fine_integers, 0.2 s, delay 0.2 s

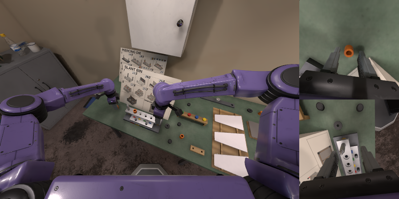R 400 -57 159, 0 0 -100, -92 38 0, 56. L 567 256 41, -1 0 -100, 99 13 -1, 44. Base. Head 0 52. Camera 125 0 674, 62 0 -79, 0 -100 0
40040,-5700,15950,17457,-26079,53,5597,56679,25649,4053,-20745,-23559,113,4372,0,0,0,12,9063

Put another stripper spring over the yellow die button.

40057,-5704,15969,17424,-26090,72,5597,56671,25569,2346,-20784,-23610,5,4372,6,5,0,16,9062
